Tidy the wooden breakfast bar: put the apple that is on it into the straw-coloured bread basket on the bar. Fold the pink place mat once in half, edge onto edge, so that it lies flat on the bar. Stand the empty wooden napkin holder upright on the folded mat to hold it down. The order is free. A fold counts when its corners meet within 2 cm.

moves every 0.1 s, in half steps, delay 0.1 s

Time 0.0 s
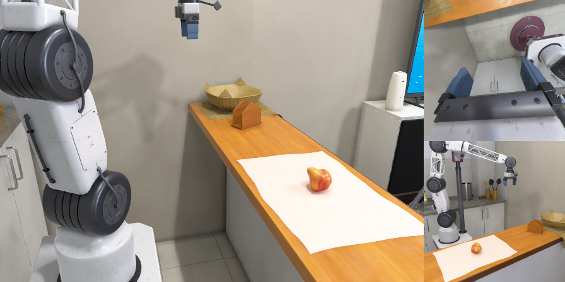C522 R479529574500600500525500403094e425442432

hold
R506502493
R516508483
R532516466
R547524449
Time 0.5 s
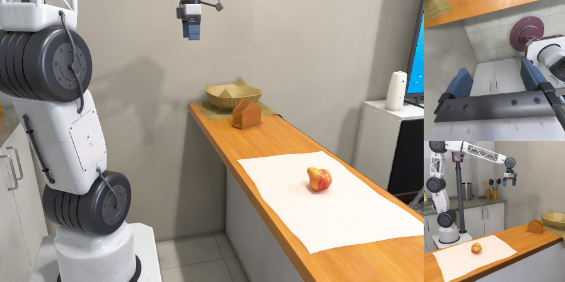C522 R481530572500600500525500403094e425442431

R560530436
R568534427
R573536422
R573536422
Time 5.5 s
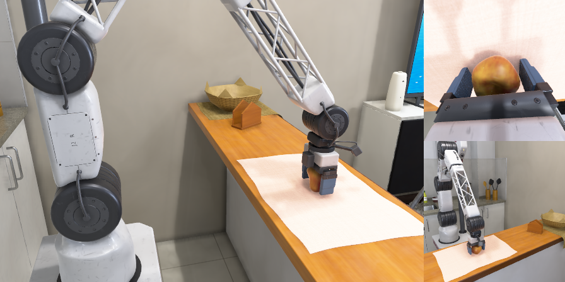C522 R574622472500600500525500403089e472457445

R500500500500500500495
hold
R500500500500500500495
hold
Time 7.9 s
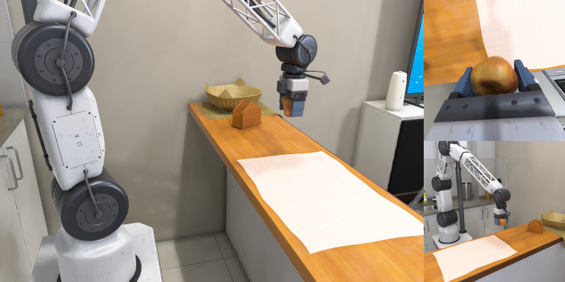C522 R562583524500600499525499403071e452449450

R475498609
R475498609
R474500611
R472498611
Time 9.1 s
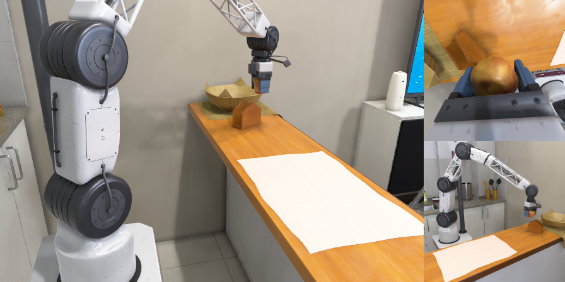C522 R545581593500600499525500403071e463457482

R473498609
R473498609
R475498609
R475496609
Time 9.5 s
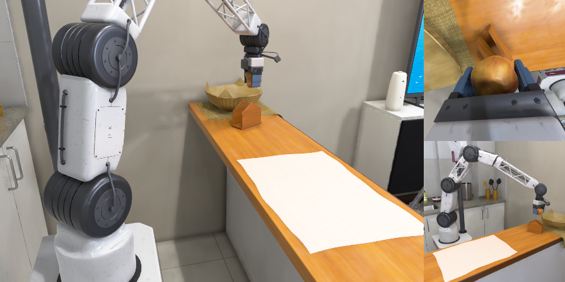C522 R540581615499600499525500403071e465463496

R475496609
R472496611
R473500609
R473508607
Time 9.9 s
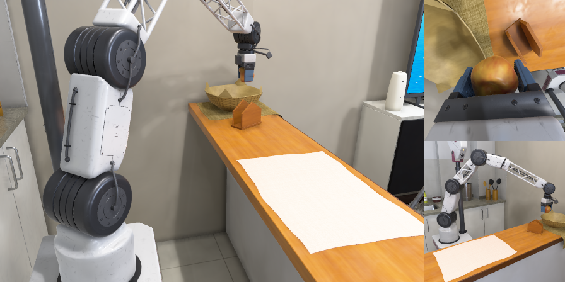C522 R534580638499600499525500403071e467470511

R476518605
R477536601
R477550593
R480562579
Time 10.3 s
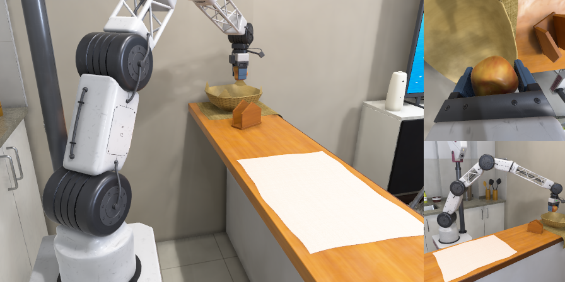C522 R529583661499600499525500403071e469480527

R484562562
R488552544
R494534527
R499518512
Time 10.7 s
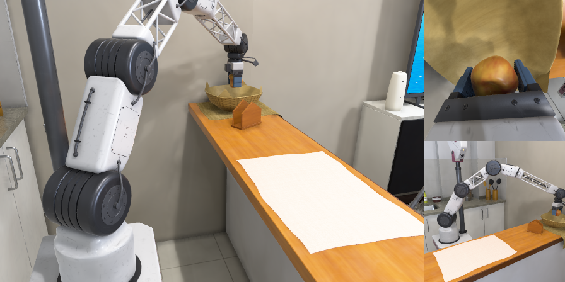C522 R525596674499600499525500403071e470491539

hold
R500500500
hold
hold
R500510500
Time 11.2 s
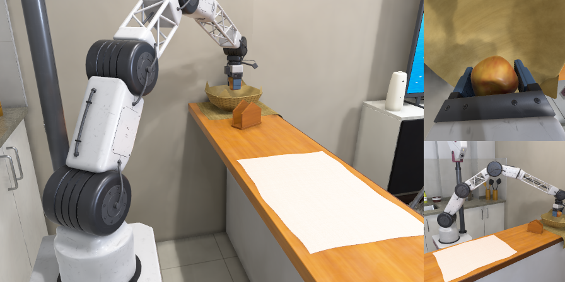C522 R525598676499600500525500403071e470492541

R500526500
R500546500
R502558500
R502566498
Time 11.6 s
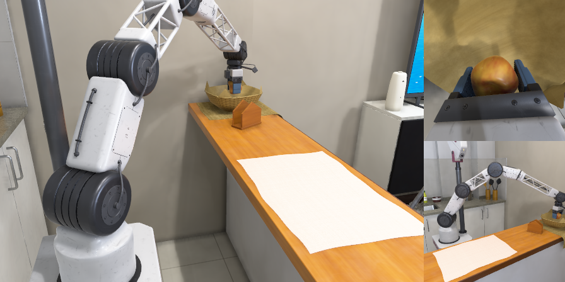C522 R525605676499600500525500403071e470494542

R500562498
R500548500
R500534500
R500518500
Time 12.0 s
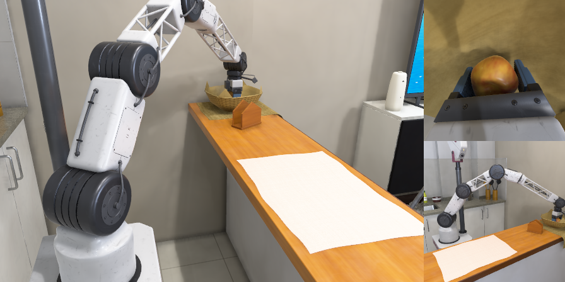C522 R525617676499600500525500403071e472498546

hold
R500500500
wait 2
R500500500
R500504500
R500508500
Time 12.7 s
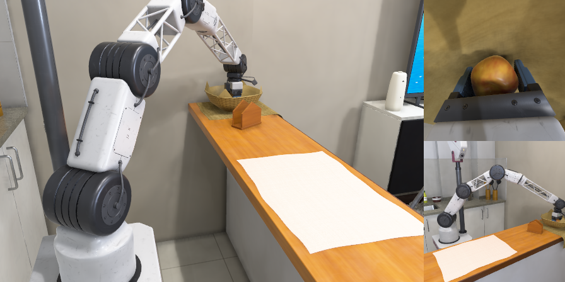C522 R525618676499600500525500403071e472499546

R500510500
R500510500
R500510500
R500510500
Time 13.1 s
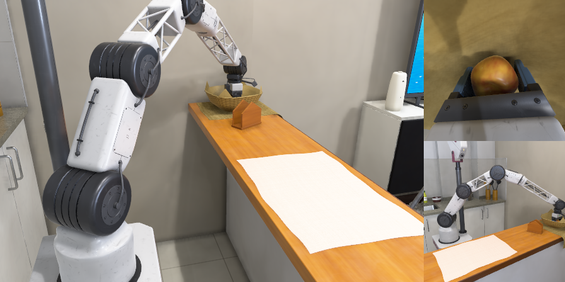C522 R525620676500600500525500403071e472500547

R500500500
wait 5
R500500498500500500511
hold
R500500500
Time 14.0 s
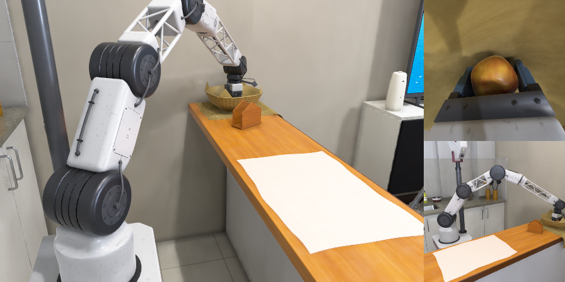C522 R526620676500600500525500403071e472500547

hold
hold
hold
R500492500
R500478500
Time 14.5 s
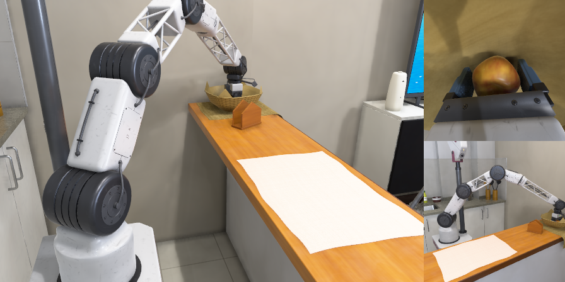C522 R526620676500600500525500403082e472500547

R500454500
R500430500
R500408500
R500394498
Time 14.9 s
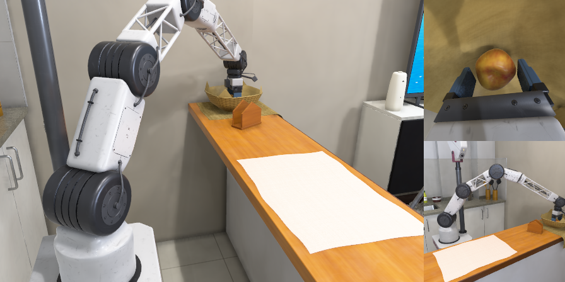C522 R525609676500600500525500403082e471495543

R503390488
R505396470
R510410447500506500500
R516434422500516500500
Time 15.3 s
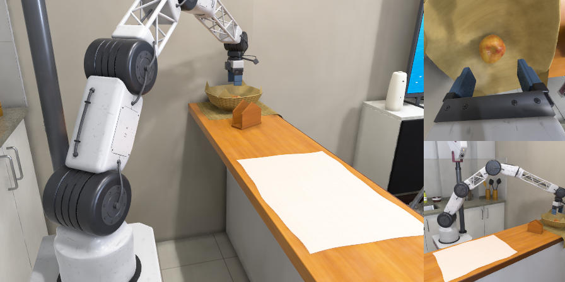C522 R526587672500600500525500403082e469485534

R518462404500522500500
R520484394500522500500
R523498390498522500500
R521502390498522500500
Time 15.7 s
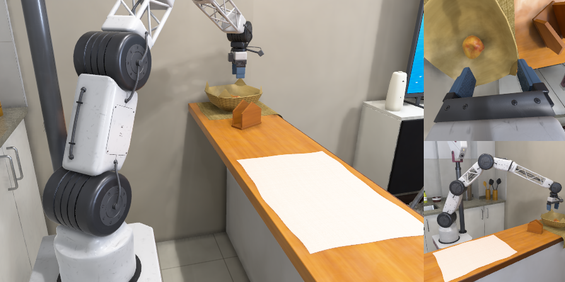C522 R530580651500600501510501401082e467474518

R521502390500520500500
R522504388500520500500
R524504388500520500500
R523502390498520500500
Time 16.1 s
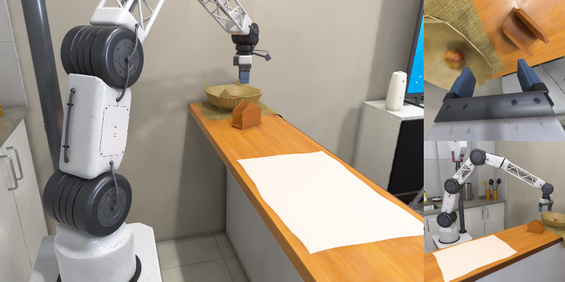C522 R534581631500600501497501400082e465467506

R521504390498520500500
R521504390500520500500
R523504390500520500500
R521506390500520500500
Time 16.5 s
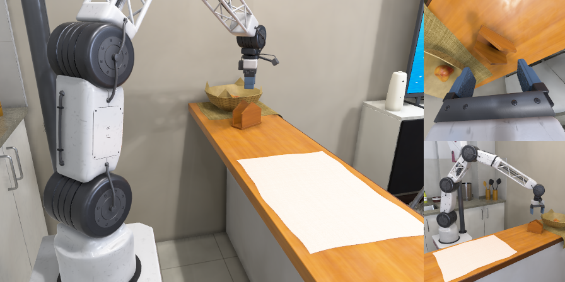C522 R538582608500600501483501402082e463461490

R521508390498520500506
R521508390498520500500
R523510392498520500500
R523510390500520500500
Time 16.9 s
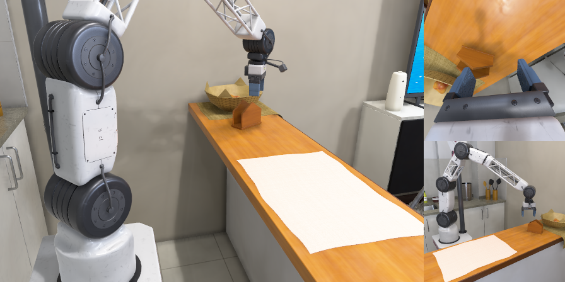C522 R543583585500600500468501405082e460456477

R521512390500522500500
R521512390500522500500
R521514392498520500500
R523516392498520500500
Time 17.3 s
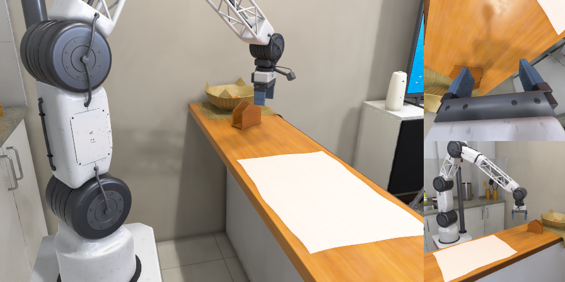C522 R547586562500600501454501411088e456453465

R523518390500520500500
R523516390500520500500
R521516390498520500500
R521516392498520500500
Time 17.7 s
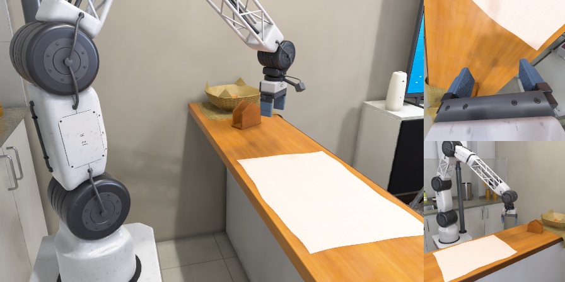C522 R552589539500600501442501419088e453451455

R523516392500520500500
R523518392500520500500
R521518390498520500500
R521518390498520500500
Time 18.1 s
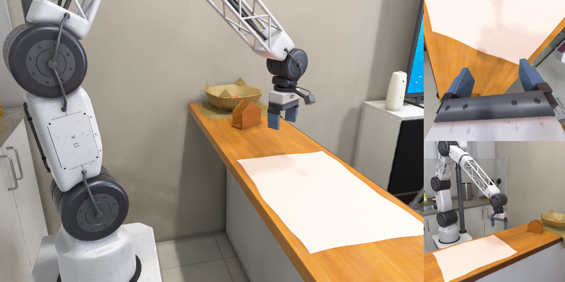C522 R556593516500600501430501428088e450450448

R523516390498520500500
R523516392500520500500
R523516392500520500500
R523518390498520500500
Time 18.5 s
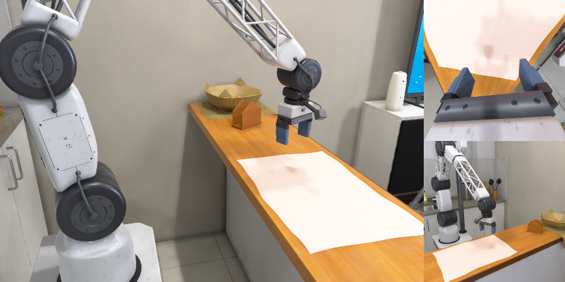C522 R561596493500600501421501439088e448450442

R523518390498520500500
R523518390498520500500
R522522394498520500500
R521530400498518500500
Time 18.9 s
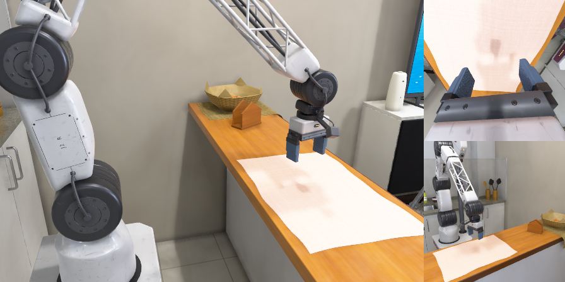C522 R565600470500600501413501451088e449450438

R518544412500514500500
R514562431
R511570451498502500500
R507566469
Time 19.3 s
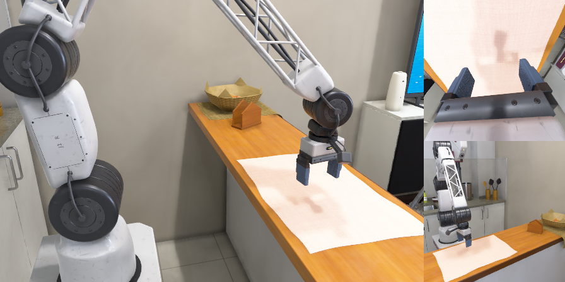C522 R568609452500600501408501461088e455452436

R504554482
R502544492
R502528498
R502512500
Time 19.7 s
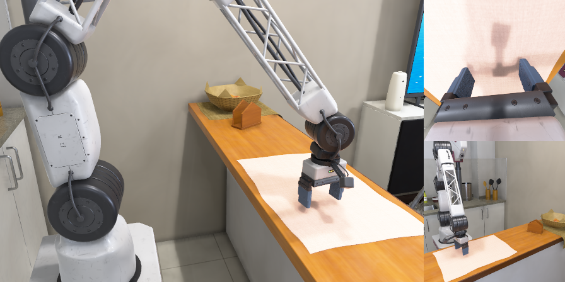C522 R569621447500600500408500461088e464455436

hold
R500500500
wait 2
R500502500
R500504500
R500504500
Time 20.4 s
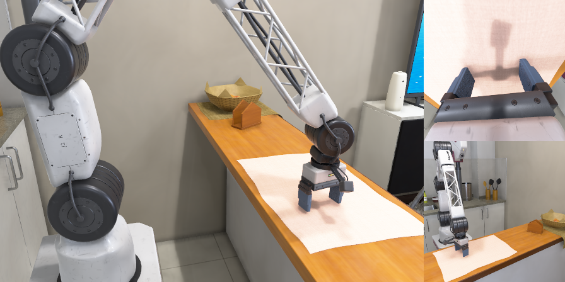C522 R570623447500600500408500460088e466456436

R500504500
R500504500
R500506500
R500506500
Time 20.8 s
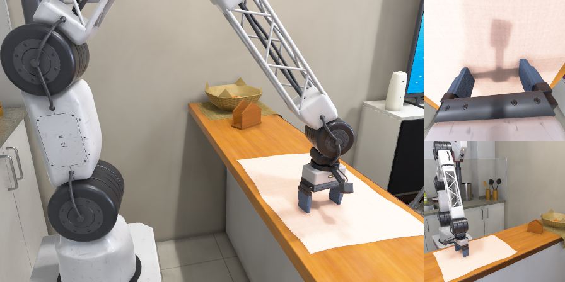C522 R570624447500600500408500460088e467456436

R498506500
R492504498500502500500
R482506498500506500500
R474504496500508500500
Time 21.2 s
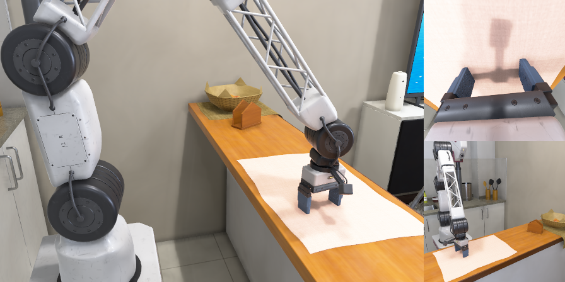C522 R569624447500600500408500461088e467456436

R466504496500510500500
R464506496500512500500
R464506496500512500500
R468504495500510500500
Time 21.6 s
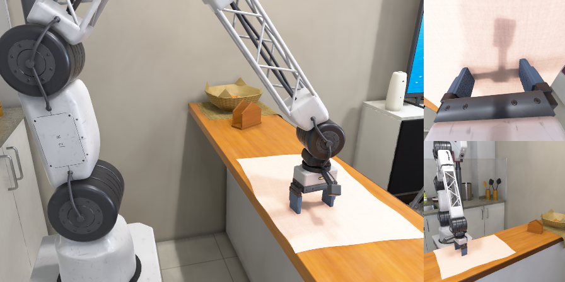C522 R563624447500600500405500467088e462455436

R474506496500506500500
R484506498
hold
hold
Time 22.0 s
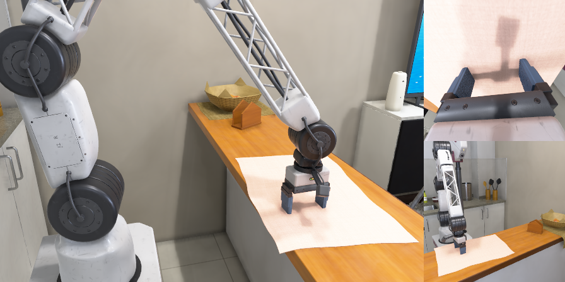C522 R559624446500600500404500472088e458455436

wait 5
R503496495502502492500
R506490491502504482500
R511482486502508472500
R514476483503508468460
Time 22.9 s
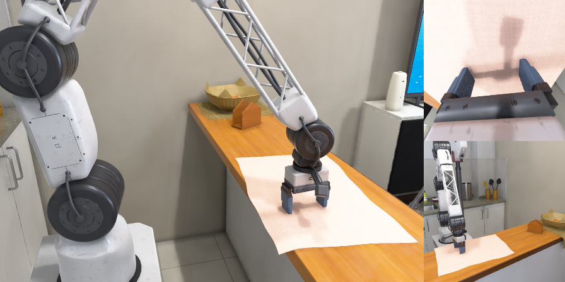C522 R559623445508600501404508474088e453454435

R515472479504508464500
R513472478504508464500
R510474476502510464500
R506478473502510464500
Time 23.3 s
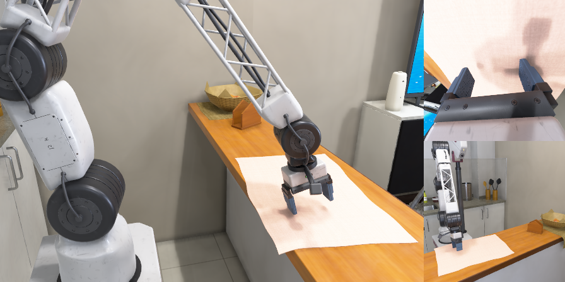C522 R562618441530595502407530480088e444453433

R503480470505510462500
R499482467505510462500
R494488464502512464500
R491488461502512466500
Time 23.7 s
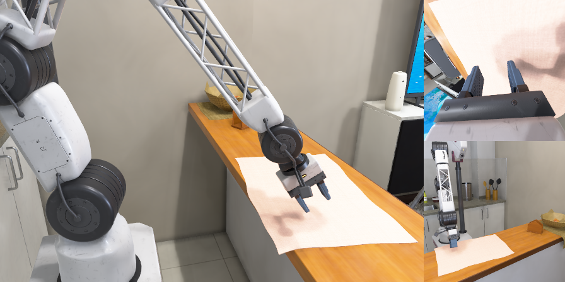C522 R563614435554584502417554487048e433454432

R489490458502512466500
R485492458502510464500
R484496455500510463500
R481496457500512463500
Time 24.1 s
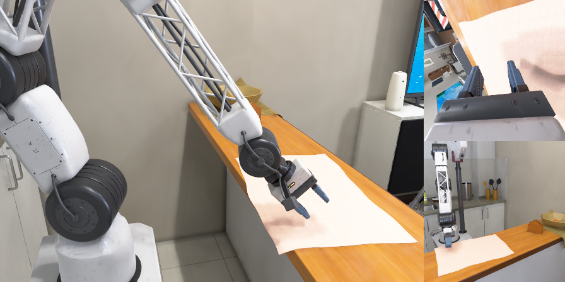C522 R560612427573568497432573495048e425457432

R477496456500512463500
R473496455500510463500
R468496454500506463500
R462498450498504463500
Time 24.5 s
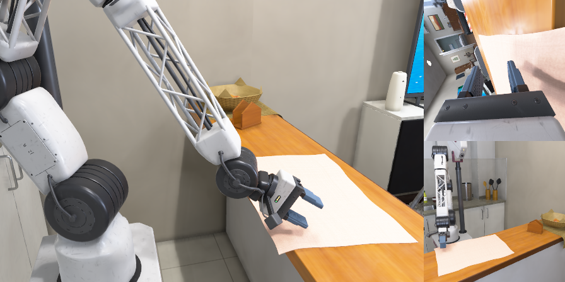C522 R556611418588546491454589499048e421461432

R456496451498502463500
R452494452500498463500
R450494460502494464500
R453496471501490467500
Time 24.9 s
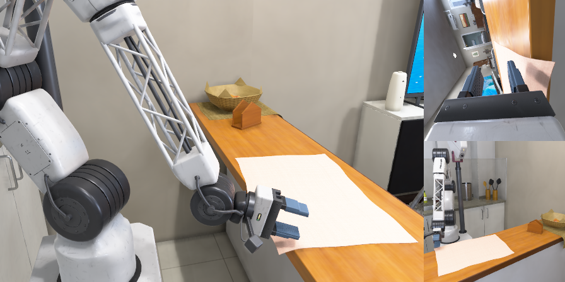C522 R547610407597521491479598499048e420465433

R471498485500494482500e520508494
R491500496499498494500e529492490
Re534484487
Re534484487
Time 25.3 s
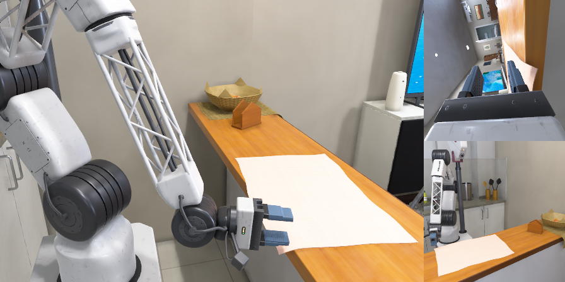C522 R540609404600507495493600499048e423467433

Re532484487
R500500500e531486489
Re531486489
Re532486487
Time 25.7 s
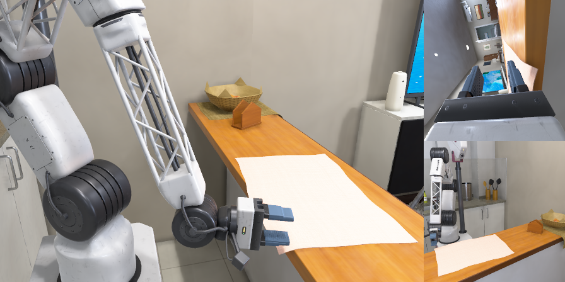C522 R541609404600507495493600499048e432463430

Re532486487
Re531488489
Re532488487
Re531488489
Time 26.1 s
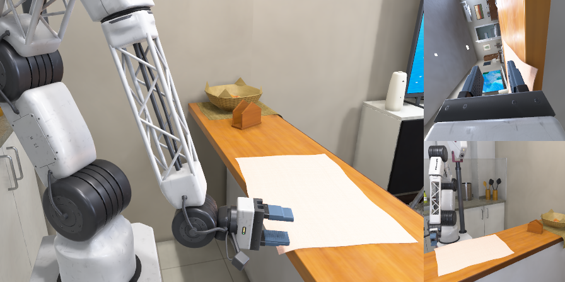C522 R540609404600507495493600499048e436461428

Re529490488
Re531490489
Re531490489
Re529490488
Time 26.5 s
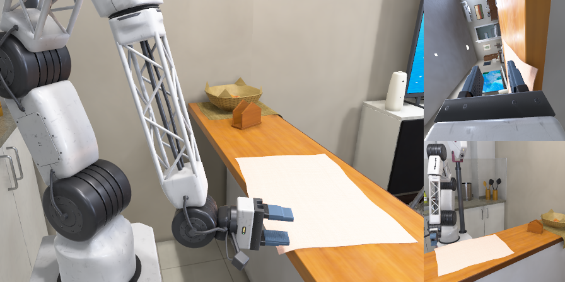C522 R540609404600507495493600499048e442458425

R486504497501494494500e543496475
R463508490502486484500e551510458
R449524490502480482500e551530446
R449556500502480490500e548550443
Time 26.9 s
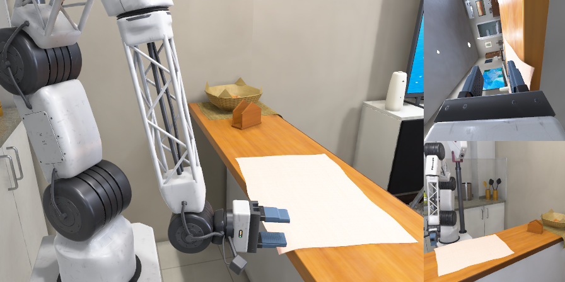C522 R537610403600502500498600499048e451458420

R457578509502482500500e542560450
R473576510499488506500e542554458
R488556509499494506500
R497528505
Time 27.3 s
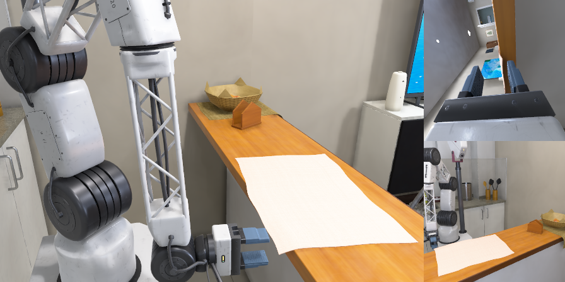C522 R528623404599500512500600500048e460469410

R498508502
hold
hold
R516500504
